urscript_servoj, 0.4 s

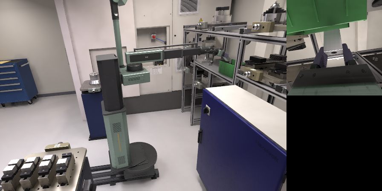R joints 4 156 156 -1 -21 0, 929 -69 482, 93 -8 -36, 7 100 -2, 44. Torso joints 836. Base. Camera -262 -1461 836, 23 89 -40, 96 -27 -6
servoj([0.0771, 0.156, 0.156, -0.0140, -0.3714, -0.0060])
rq_move(135)
set_torso([0.836])
set_base([0.000, 0.000, 0.0000])

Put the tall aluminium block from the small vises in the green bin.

servoj([0.0954, 0.204, 0.204, -0.0042, -0.7577, -0.0097])
rq_move(161)
